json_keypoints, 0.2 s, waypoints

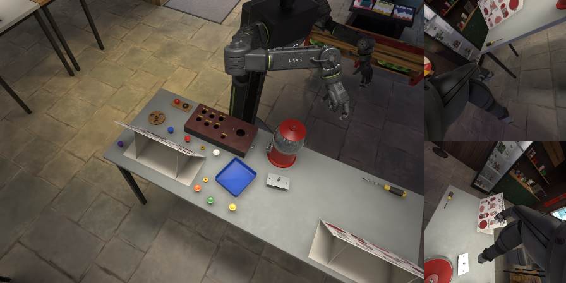R 545 -175 1327, 0 -1 -100, 100 6 0, 81, tips 13 -8 104, 20 86 105, 5 88 105, -8 34 56, -18 33 50. L 349 407 992, 0 0 -100, -94 34 0, 81, tips 13 10 103, 18 -89 104, 3 -90 105, -11 -90 102, -24 -88 86. Base. Camera 838 -887 2090, -45 29 -84, 54 84 0
{"right": {"points": [544.1, -174.0, 1446.8, 494.4, -178.2, 1326.6, 594.8, -171.7, 1327.0], "thumb": [12.9, -7.7, 104.0], "index": [19.6, 85.5, 105.3], "middle": [5.2, 87.9, 105.2], "ring": [-8.4, 34.1, 55.6], "little": [-18.3, 33.1, 50.2]}, "left": {"points": [348.9, 406.9, 1112.2, 301.8, 424.4, 992.2, 396.4, 390.0, 992.3], "thumb": [12.6, 10.4, 103.3], "index": [17.7, -89.1, 104.2], "middle": [3.3, -89.5, 105.2], "ring": [-10.5, -90.1, 102.1], "little": [-23.7, -87.9, 85.7]}, "base": [0.0, 0.0, 0.000]}

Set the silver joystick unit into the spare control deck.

{"right": {"points": [542.0, -197.2, 1381.3, 498.0, -206.5, 1260.9, 587.9, -187.8, 1261.7], "thumb": [12.9, -1.7, 104.0], "index": [19.6, 80.5, 105.3], "middle": [5.2, 80.9, 105.2], "ring": [-8.5, 34.1, 55.5], "little": [-18.1, 33.2, 50.2]}, "left": {"points": [348.8, 406.5, 1112.4, 301.8, 424.0, 992.3, 396.3, 389.7, 992.4]}}
